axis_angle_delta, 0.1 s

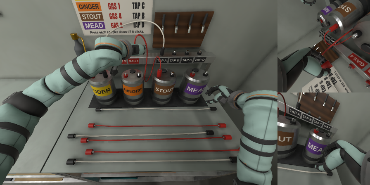R 535 -339 171, 35 27 -90, 89 -40 23, 34, tips 13 16 105, 17 63 106, 3 63 105. L 686 -2 340, 96 14 -26, -14 99 3, 17, tips 13 -24 104, 17 -53 105, 4 -53 105. Base. Head 0 32. Camera 216 -20 532, 70 1 -71, 0 -100 -2

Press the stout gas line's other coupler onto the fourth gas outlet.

right position: 0.0 0.0 0.0; rotation: 0.15 0.46 0.87 0.1; thumb: 0.0 -0.1 0.0; index: 0.0 0.0 0.0; middle: 0.0 0.0 0.0
left position: 3.5 0.4 -0.6; rotation: -0.60 -0.61 -0.51 0.2; gripper: 0.2; thumb: 0.1 -1.5 -0.4; index: 0.0 1.0 -0.3; middle: 0.0 0.6 -0.2
base: 0.0 0.0 0.0
